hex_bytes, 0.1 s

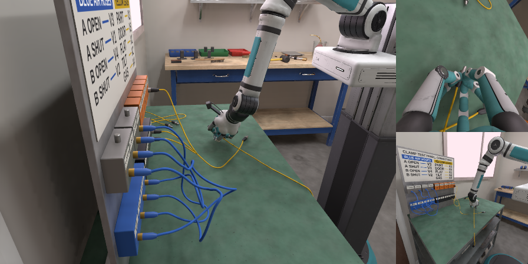R 87 477 950, -29 74 60, 96 20 21, 4, tips 0 -9 141, 8 -3 140, 5 7 139, -4 13 143, -11 -9 142. Base. Camera 520, 0 45 90, 100 -1 0

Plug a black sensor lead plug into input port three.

82879A8468797D078EF3B800800800800800800800800800800800800800800800800800800
